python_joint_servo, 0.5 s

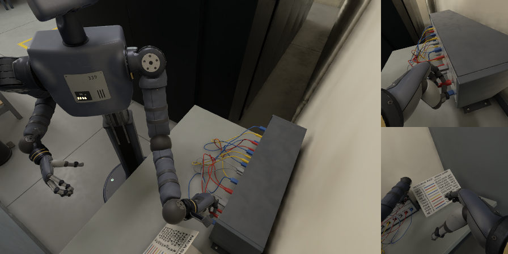R joints -43 8 9 138 74 -43 -2, 314 -117 242, 22 86 -46, 97 -14 20, 96, tips 15 -12 123, 21 106 124, 4 106 125, -13 107 122, -28 104 102. L joints 28 -1 2 78 -50 -112 129, 536 372 165, 31 35 -88, 74 -67 -1, 0, tips 16 -35 106, 18 -55 109, 6 -45 63, -10 -43 55, -22 -42 50. Torso joints 881. Base. Camera 749 209 979, -62 16 -77, 22 98 3
right.servo_j([-0.749, 0.136, 0.149, 2.405, 1.286, -0.750, -0.033])
right.gripper.move(0.096)
right.move_thumb(0.015, -0.012, 0.123)
right.move_index(0.021, 0.106, 0.124)
right.move_middle(0.004, 0.106, 0.125)
right.move_ring(-0.013, 0.107, 0.122)
right.move_little(-0.028, 0.104, 0.102)
left.servo_j([0.492, -0.026, 0.032, 1.369, -0.878, -1.957, 2.249])
left.gripper.move(0.000)
left.move_thumb(0.016, -0.035, 0.106)
left.move_index(0.018, -0.055, 0.109)
left.move_middle(0.006, -0.045, 0.063)
left.move_ring(-0.010, -0.043, 0.055)
left.move_little(-0.022, -0.042, 0.050)
torso.move(0.881)
base.move(0.000, 0.000, 0.000)

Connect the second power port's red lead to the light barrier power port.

right.servo_j([-0.740, 0.134, 0.144, 2.402, 1.270, -0.753, -0.021])
left.servo_j([0.529, -0.018, 0.043, 1.319, -0.872, -1.939, 2.254])
left.move_thumb(0.020, -0.059, 0.090)
left.move_index(0.025, -0.031, 0.089)
